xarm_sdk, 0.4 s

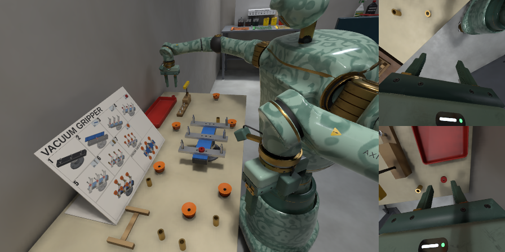R 486 -605 90, 0 0 -100, 93 -36 0, 43. L 361 356 182, 0 -1 -100, -98 -22 0, 74. Base. Camera 545 597 566, -10 -83 -55, -98 17 -7
right.set_servo_cartesian([486.3, -605.4, 90.0, 179.7, 0.1, 68.8])
right.set_gripper_position(334)
left.set_servo_cartesian([361.5, 355.9, 182.3, -179.9, -0.5, -77.6])
left.set_gripper_position(575)
base.move(0.0, 0.0, 0.0)

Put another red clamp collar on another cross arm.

right.set_servo_cartesian([483.9, -624.7, 85.5, 179.7, 0.0, 67.1])
left.set_servo_cartesian([361.5, 356.2, 182.2, -179.9, -0.5, -77.6])
base.move(0.1, -0.1, 0.0)
